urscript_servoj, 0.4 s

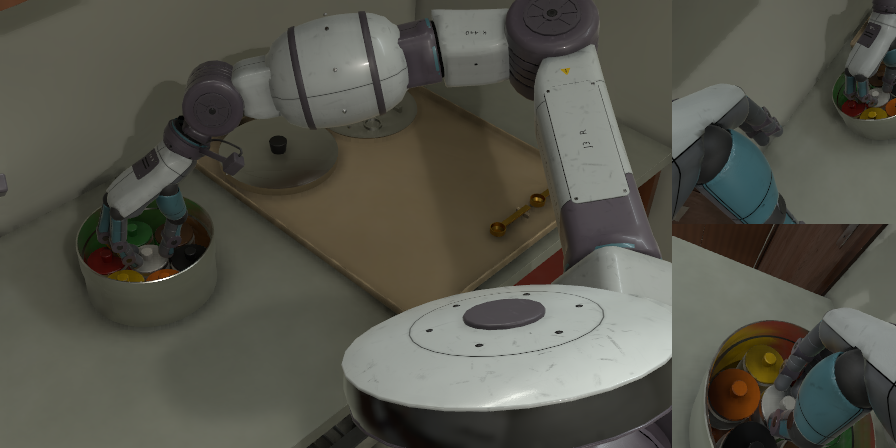R joints -25 123 55 99 116 -43 -20, 787 -271 68, 0 0 -100, 65 76 0, 24, tips 21 38 153, 30 81 154, 6 83 154. L joints 117 24 -46 92 71 -95 12, 806 6 264, 0 1 -100, -71 70 0, 119, tips 21 14 152, 30 -130 154, 6 -130 154. Torso joints 283. Base. Camera 23 497 1047, 38 -64 -66, -86 -51 0
servoj([-0.4296, 2.1404, 0.9617, 1.7325, 2.0277, -0.7467, -0.3508]) # right
rq_move(204) # right
set_thumb([0.021, 0.038, 0.153]) # right
set_index([0.030, 0.081, 0.154]) # right
set_middle([0.006, 0.083, 0.154]) # right
servoj([2.0463, 0.4216, -0.8035, 1.6048, 1.2406, -1.6496, 0.2181]) # left
rq_move(0) # left
set_thumb([0.021, 0.014, 0.152]) # left
set_index([0.030, -0.130, 0.154]) # left
set_middle([0.006, -0.130, 0.154]) # left
set_torso([0.283])
set_base([0.000, 0.000, 0.0000])

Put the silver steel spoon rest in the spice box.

servoj([-0.4241, 2.1425, 0.9647, 1.7296, 2.0318, -0.7541, -0.3499]) # right
rq_move(211) # right
set_index([0.030, 0.078, 0.155]) # right
set_middle([0.006, 0.078, 0.154]) # right
set_base([0.000, 0.000, -0.0001])
